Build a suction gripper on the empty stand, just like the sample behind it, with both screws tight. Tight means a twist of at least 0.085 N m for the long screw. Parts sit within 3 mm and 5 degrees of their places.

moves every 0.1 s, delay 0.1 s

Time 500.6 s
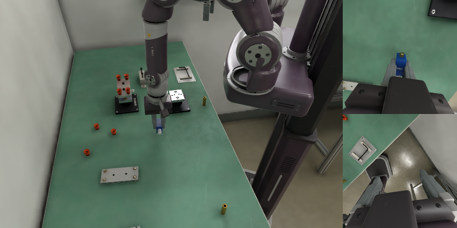C543 R544623558500600500535500594094e564511520 L484667413499600499599501511020e495541409

L507481515500483500500
L508489516501482500500
L508494516501482500500
Re500499500 L508498516500482500500e508499512
L508499516500482499500
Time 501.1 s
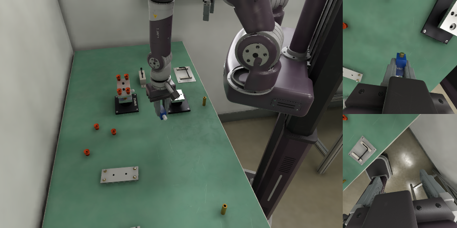C543 R544622558500600500535500594094e564511519 L487658420500600500592500540020e500532414

L508497517500483500500
L508497517500483500500
L507497517501482500500
L507498517501482500500
L506498517501482500500
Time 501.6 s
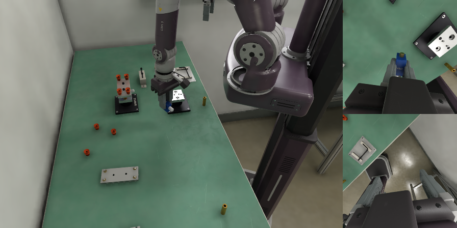C543 R544623558500600500535500594094e564511519 L491657430500600499574501567020e504532421

L506498517500482500500
L507498517500483500500
L508498516501483500500
L508498516501482500500
L507498516501482500500
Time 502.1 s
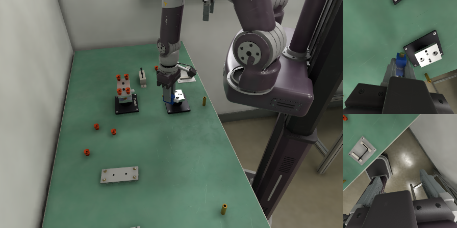C543 R544623559500600500535500594094e564511519 L495656439500600499548501588020e509532427

L507498516501483500500
L507497516500483500500
L507497516500482499500
L507499516501482500500
L507501515501483500500
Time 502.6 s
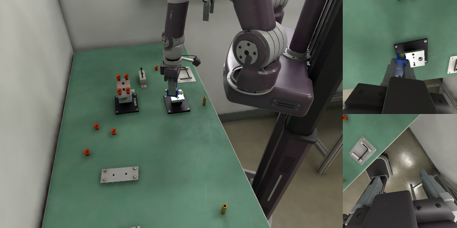C543 R544623558500600500535500594094e564511519 L498655449500600499516501599020e513532433

L506501514501485500500
L505502514500487500500
L504506512500490500500
L504509509501491500500
L503510507501493500500
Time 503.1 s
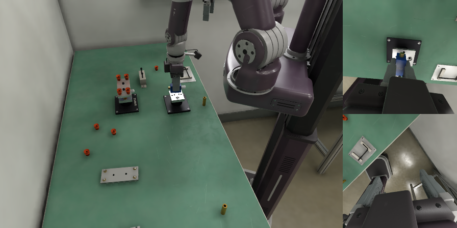C543 R544623558500600500535500594094e564511519 L501657457500600499490501600020e515534438

L502508504500496500500
L501504502500498500500
L501501500
hold
hold
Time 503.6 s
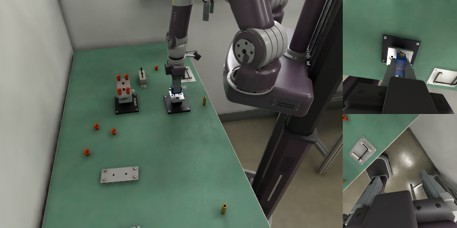C543 R544623558500600500535500594094e564511519 L502661459500600500483500598020e515538440

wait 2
L501500499
hold
L502501498
L501502498
L501501499501501500500
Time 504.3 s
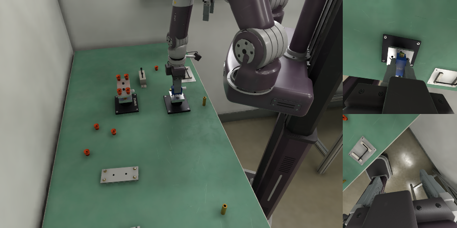C543 R544623558500600500535500594094e564511519 L502662459500600500483501598020e515538441

hold
L500499499500500500500
hold
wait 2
L501500498
L501501498
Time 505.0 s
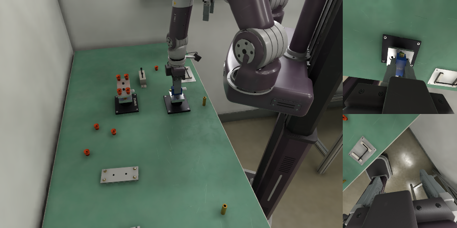C543 R544623558500600500535500594094e564511519 L502662459500600500483500599020e515539441

L500502498
L500502499
L500503499
L501503499
L501502498
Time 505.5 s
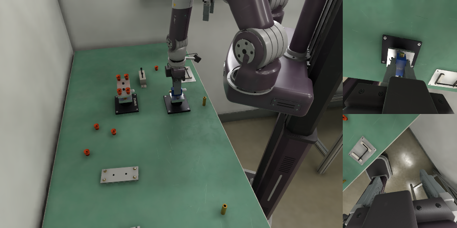C543 R544623558500600500535500594094e564511519 L502664459501600500483500599020e515540441

L501502498
L501503498
L501504498
L501505498
hold
hold
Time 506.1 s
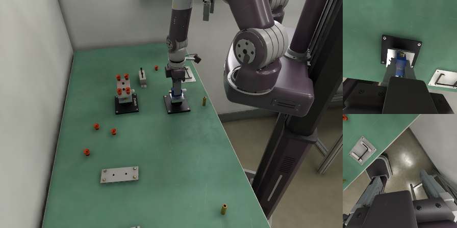C543 R544623558500600500535500594094e564511519 L502664459501600500483500599020e514540441

hold
L502506498
hold
L501507498
L501508498
L502509498
hold
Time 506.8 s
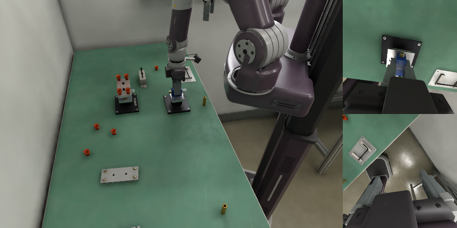C543 R544622558500600500535500594094e564511520 L502664459500600500483500599020e514540441

hold
L502508498
L502507498
L502505498
L502503498
L502502498
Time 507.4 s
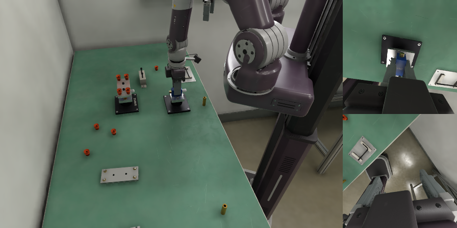C543 R544623558500600500535500594094e564511519 L502664459500600500483500599020e514540441

L502500498
L501498498
L501497498
hold
hold
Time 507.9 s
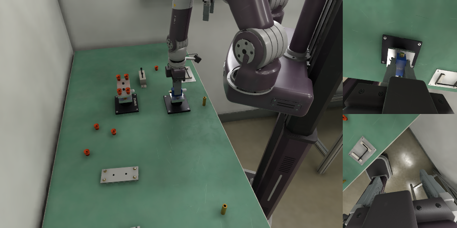C543 R544622559500600500535500594094e564511519 L502664459500600500483500599020e515540441

hold
hold
L500501499
hold
L500502499500500500517
hold
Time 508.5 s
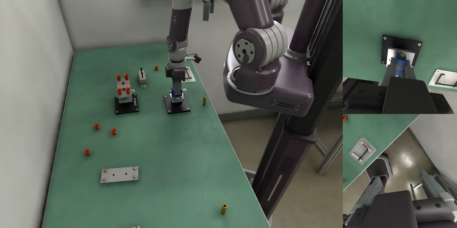C543 R544622558500600500535500594094e564511519 L502664459500600500483500599026e515540441

hold
hold
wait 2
L501491499
L502482499
L506478499500497500500
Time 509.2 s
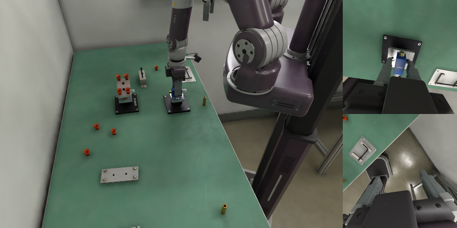C543 R544623559500600500535500594094e564511519 L502662459501600500483500599037e515539441

L511479499500492500500
L516487499500487500500
L520495498500484500500
L522499498500483500500
L523500498500483500500
